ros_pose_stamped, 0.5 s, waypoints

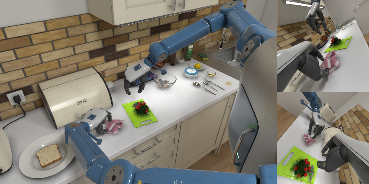R 585 -509 1085, 11 -18 -98, 88 47 1, 23, tips 21 36 177, 21 98 178, 9 62 106, -14 57 94, -30 55 85. L 714 -346 946, -11 -49 -87, 18 85 -50, 25, tips 22 -35 176, 21 -101 178, 9 -62 105, -14 -57 94, -30 -55 85. Camera 370 439 1765, 16 -80 -58, -98 -19 -2
right_pose: {position: {x: 0.5849, y: -0.5092, z: 1.0847}, orientation: {x: 0.513, y: 0.852, z: -0.050, w: 0.093}}
right_gripper: {position: 0.0229}
right_thumb: {thumb_x: 0.0213, thumb_y: 0.0356, thumb_z: 0.1770}
right_index: {index_x: 0.0212, index_y: 0.0975, index_z: 0.1781}
right_middle: {middle_x: 0.0092, middle_y: 0.0622, middle_z: 0.1058}
right_ring: {ring_x: -0.0139, ring_y: 0.0573, ring_z: 0.0936}
right_little: {little_x: -0.0302, little_y: 0.0552, little_z: 0.0845}
left_pose: {position: {x: 0.7136, y: -0.3461, z: 0.9462}, orientation: {x: -0.101, y: -0.960, z: 0.258, w: 0.028}}
left_gripper: {position: 0.0250}
left_thumb: {thumb_x: 0.0216, thumb_y: -0.0351, thumb_z: 0.1761}
left_index: {index_x: 0.0215, index_y: -0.1009, index_z: 0.1783}
left_middle: {middle_x: 0.0091, middle_y: -0.0618, middle_z: 0.1055}
left_ring: {ring_x: -0.0143, ring_y: -0.0573, ring_z: 0.0941}
left_little: {little_x: -0.0299, little_y: -0.0551, little_z: 0.0850}

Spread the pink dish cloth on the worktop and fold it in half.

right_pose: {position: {x: 0.5851, y: -0.5091, z: 1.0847}, orientation: {x: 0.513, y: 0.852, z: -0.050, w: 0.093}}
right_gripper: {position: 0.0233}
right_thumb: {thumb_x: 0.0215, thumb_y: 0.0352, thumb_z: 0.1769}
right_index: {index_x: 0.0209, index_y: 0.0975, index_z: 0.1780}
right_middle: {middle_x: 0.0091, middle_y: 0.0622, middle_z: 0.1059}
right_little: {little_x: -0.0296, little_y: 0.0553, little_z: 0.0838}
left_pose: {position: {x: 0.7167, y: -0.3184, z: 0.9431}, orientation: {x: -0.079, y: -0.963, z: 0.255, w: 0.023}}
left_gripper: {position: 0.0342}
left_thumb: {thumb_x: 0.0206, thumb_y: -0.0253, thumb_z: 0.1780}
left_index: {index_x: 0.0209, index_y: -0.1013, index_z: 0.1782}
left_middle: {middle_x: 0.0092, middle_y: -0.0615, middle_z: 0.1051}
left_ring: {ring_x: -0.0143, ring_y: -0.0573, ring_z: 0.0940}
left_little: {little_x: -0.0295, little_y: -0.0556, little_z: 0.0848}
